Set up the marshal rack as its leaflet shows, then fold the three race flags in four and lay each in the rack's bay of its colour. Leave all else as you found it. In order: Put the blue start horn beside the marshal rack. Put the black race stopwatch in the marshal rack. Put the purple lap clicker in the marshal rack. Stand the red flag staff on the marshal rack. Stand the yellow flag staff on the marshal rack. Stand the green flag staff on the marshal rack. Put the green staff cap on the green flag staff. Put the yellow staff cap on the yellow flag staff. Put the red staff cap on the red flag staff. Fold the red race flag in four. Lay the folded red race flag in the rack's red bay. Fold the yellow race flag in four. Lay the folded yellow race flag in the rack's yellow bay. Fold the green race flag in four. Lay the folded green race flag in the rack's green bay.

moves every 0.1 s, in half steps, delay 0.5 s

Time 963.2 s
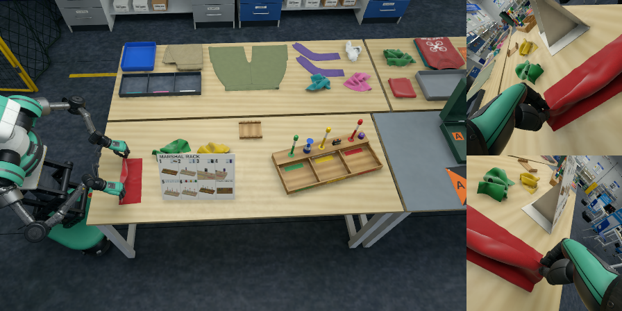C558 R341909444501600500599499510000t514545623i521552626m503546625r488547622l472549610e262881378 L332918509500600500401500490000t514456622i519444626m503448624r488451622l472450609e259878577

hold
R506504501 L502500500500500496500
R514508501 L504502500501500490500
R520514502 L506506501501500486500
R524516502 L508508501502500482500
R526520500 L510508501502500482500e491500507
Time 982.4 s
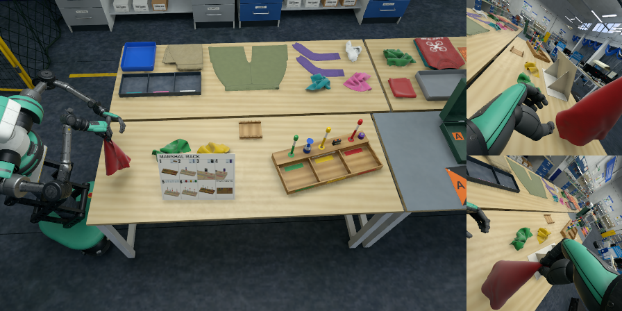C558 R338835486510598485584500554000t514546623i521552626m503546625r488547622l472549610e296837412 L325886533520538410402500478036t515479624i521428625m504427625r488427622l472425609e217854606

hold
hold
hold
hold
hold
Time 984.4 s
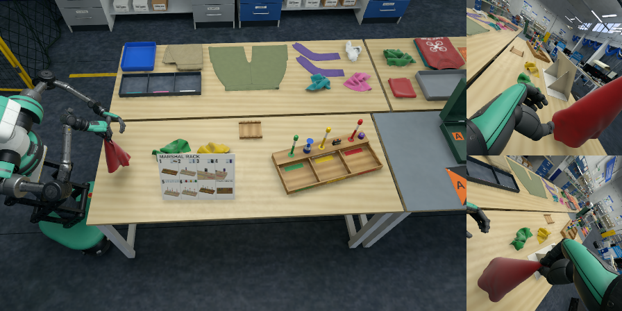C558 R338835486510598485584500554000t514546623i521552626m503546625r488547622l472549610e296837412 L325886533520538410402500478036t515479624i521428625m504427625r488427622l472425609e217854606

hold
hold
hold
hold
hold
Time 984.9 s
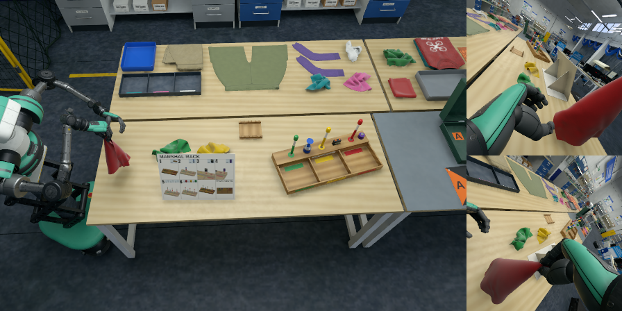C558 R338835486510598485584500554000t514546623i521552626m503546625r488547622l472549610e296837412 L325886533520538410402500478036t515479624i521428625m504427625r488427622l472425609e217854606

hold
hold
hold
hold
hold
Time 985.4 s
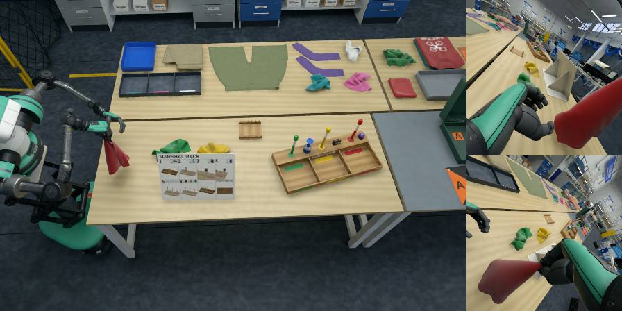C558 R338835486510598485584500554000t514546623i521552626m503546625r488547622l472549610e296837412 L325886533520538410402500478036t515479624i521428625m504427625r488427622l472425609e217854606

hold
hold
hold
hold
hold
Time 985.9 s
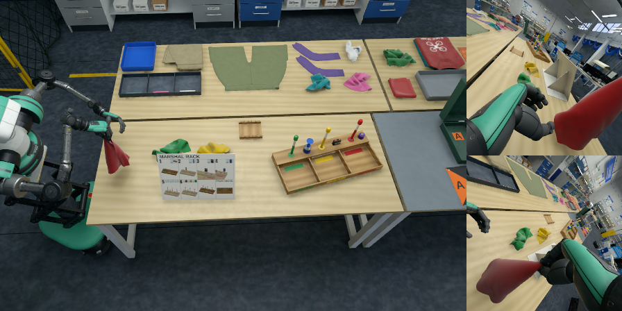C558 R338835486510598485584500554000t514546623i521552626m503546625r488547622l472549610e296837412 L325886533520538410402500478036t515479624i521428625m504427625r488427622l472425609e217854606

hold
hold
hold
hold
hold
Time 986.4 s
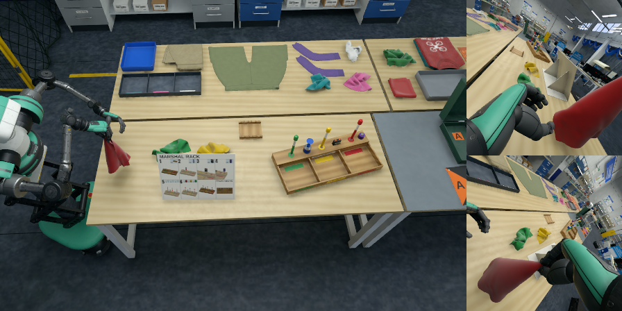C558 R338835486510598485584500554000t514546623i521552626m503546625r488547622l472549610e296837412 L325886533520538410402500478036t515479624i521428625m504427625r488427622l472425609e217854606

hold
hold
hold
hold
hold
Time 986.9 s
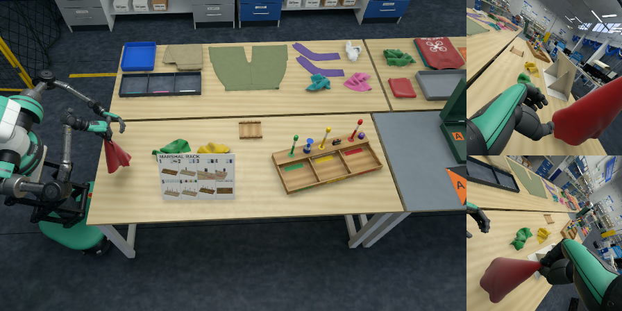C558 R338835486510598485584500554000t514546623i521552626m503546625r488547622l472549610e296837412 L325886533520538410402500478036t515479624i521428625m504427625r488427622l472425609e217854606

hold
hold
hold
hold
hold
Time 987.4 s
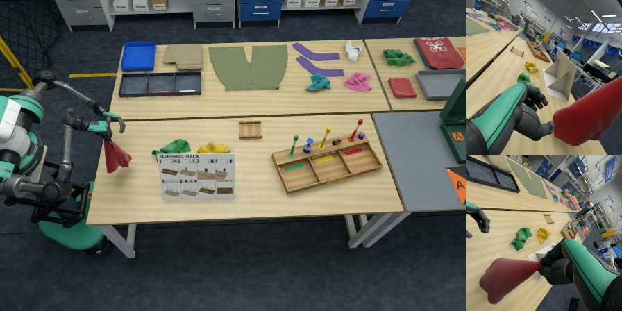C558 R338835486510598485584500554000t514546623i521552626m503546625r488547622l472549610e296837412 L325886533520538410402500478036t515479624i521428625m504427625r488427622l472425609e217854606

hold
R500498500506500497500
R500498498513500493500
R500498496517502490500
R498500496519502488500
R498500496523500486500
R498500496526500484500
R498500496526500484500
R498500496523502486500
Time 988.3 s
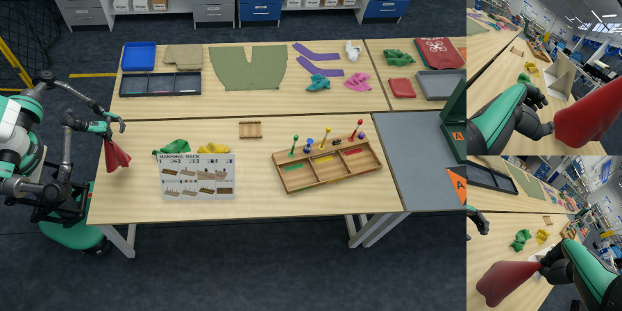C558 R338835486512599489584496554000t514545623i521552626m503546625r488547622l472549610e296839411 L325886533520538410402500478036t515479624i521428625m504427625r488427622l472425609e217854606

R498502496523502486500
R498502496526500484500
R498502496526500484500
R498502496524502484500
R498502496523502486500
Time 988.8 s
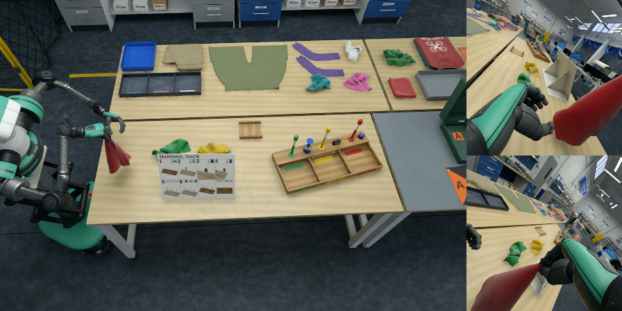C558 R338835486524597509583475551000t514545623i521551626m503546625r488547622l472549610e294847403 L325886533520538410402500478036t515479624i521428625m504427625r488427622l472425609e217854606

R498502498525500486500
R500502496526500484500
R498504498524502484500
R498502496524502484500
R498502498525502486500
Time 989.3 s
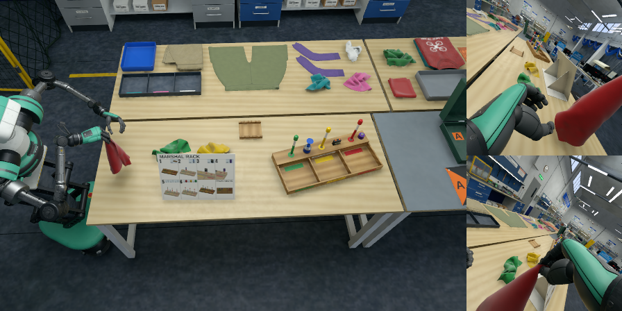C558 R338835485537589528578454542000t514545623i521551626m503546625r488547622l472549610e289856395 L325886533520538410402500478036t515479624i521428625m504427625r488427622l472425609e217854606

R500502496523500486500
R498502498519500488500e473526485
R500502498513500491500
R498502498509500495500
R500502500506500497500
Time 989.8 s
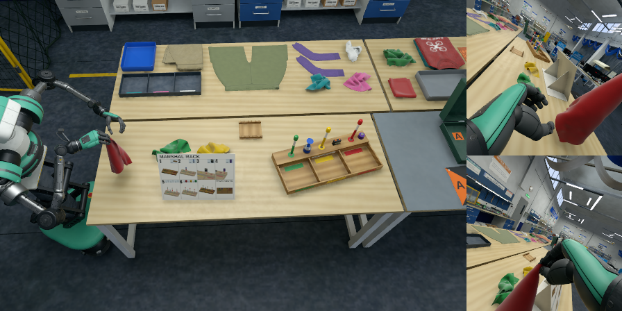C558 R338836485548575545571437530000t514545623i521551626m503546625r488547622l472549610e282866389 L325886533520538410402500478036t515479624i521428625m504427625r488427622l472425609e217854606

R500500500
R500498500
hold
hold
hold
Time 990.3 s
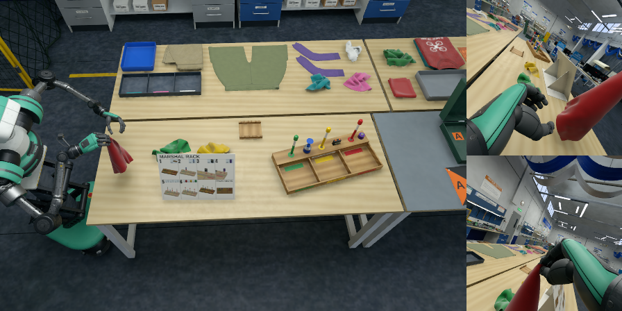C558 R338836485555563555565427520000t514545623i521551626m503546625r488547622l472549610e276873386 L325886533520538410402500478036t515479624i521428625m504427625r488427622l472425609e217854606

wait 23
R500500498500496504500
R499498494501492510500
R499496490501488516500
R497496488500484520500
R497496488500482520500
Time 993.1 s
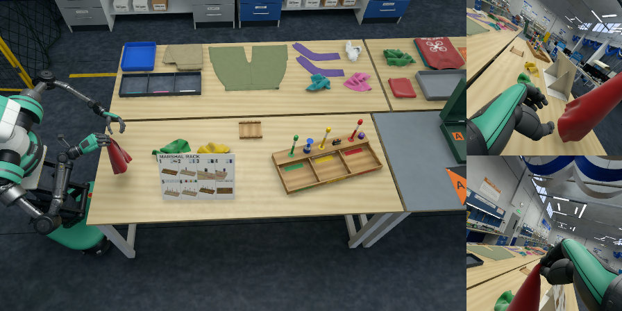C558 R338836485555562556565426518000t514545623i521551626m503546625r488547622l472549610e276873386 L325886533520538410402500478036t515479624i521428625m504427625r488427622l472425609e217854606

R497496488502482522500
R497496488502482522500
R497498488500482522500
R497496488500482522500
R497498488502482522500
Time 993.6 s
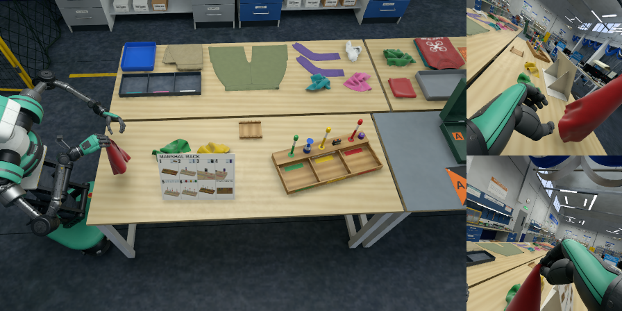C558 R338836483542568560571434525000t514545623i521551626m503546625r488547622l472549610e276870383 L325886533520538410402500478036t515479624i521428625m504427625r488427622l472425609e217854606

R497496488502482522500
R497498488500480522500
R497496490500480522500
R497498490502482522500
R497500490502482522500
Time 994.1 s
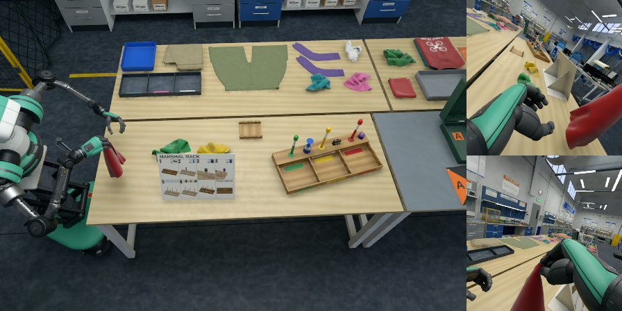C558 R336835480518573566578448536000t514545623i521551626m503546625r488547622l472549610e276865380 L325886533520538410402500478036t515479624i521428625m504427625r488427622l472425609e217854606

R497500488500482522500
R497498488500480522500
R497498490500480522500
R497498490502482522500
R497498490502482522500
